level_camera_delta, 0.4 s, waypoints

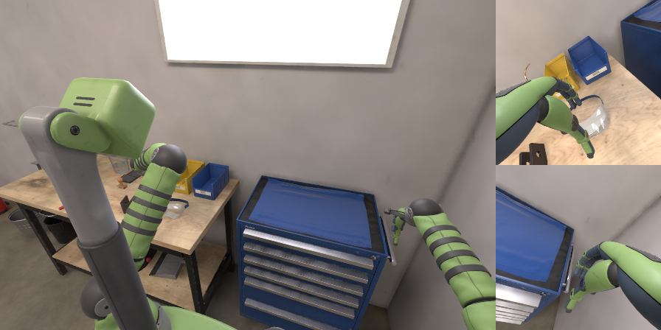R 557 654 639, 4 100 7, 49 -8 87, 51, tips 14 8 146, 23 74 144, 6 73 144. L -432 696 972, -1 100 -4, -27 -4 -96, 79, tips 15 6 144, 23 -88 144, 7 -88 144. Camera 1761, 0 48 88, 100 1 0

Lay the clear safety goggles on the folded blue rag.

R500497496500500500501t500501499i500500500m500499500 L478498503500499500501t500501500i500499500m500500500
